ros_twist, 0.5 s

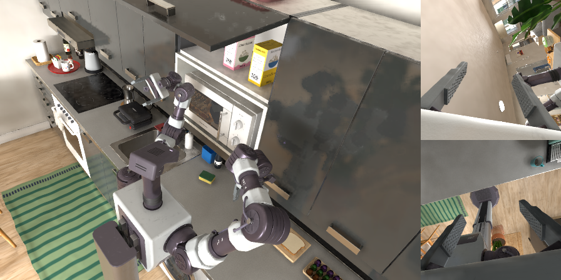R 328 -209 579, 0 0 -100, 0 -100 0, 104. L 228 348 825, -93 -32 18, 9 -67 -74, 86. Camera -297 -600 1459, 55 55 -63, 75 -66 9

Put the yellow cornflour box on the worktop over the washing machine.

right_twist: {linear: {x: 0.000, y: 0.002, z: 0.000}, angular: {x: 0.00, y: 0.00, z: 0.00}}
right_gripper: {position: 0.104}
left_twist: {linear: {x: 0.162, y: -0.140, z: 0.136}, angular: {x: 0.41, y: 1.04, z: 0.62}}
left_gripper: {position: 0.086}
